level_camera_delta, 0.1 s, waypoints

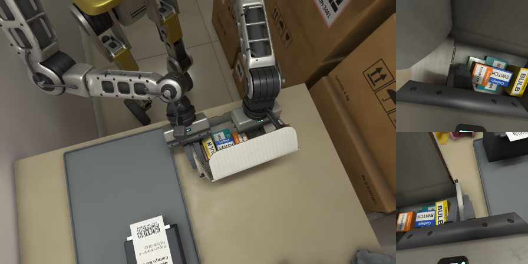R 1 597 87, 26 64 -72, -94 0 -34, 10. L 154 613 166, 9 96 -26, -94 0 -34, 0. Base. Camera 642, 1 96 27, 100 -1 0

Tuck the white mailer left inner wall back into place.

R500501499500500500499 L486500494500500500501 B500500500
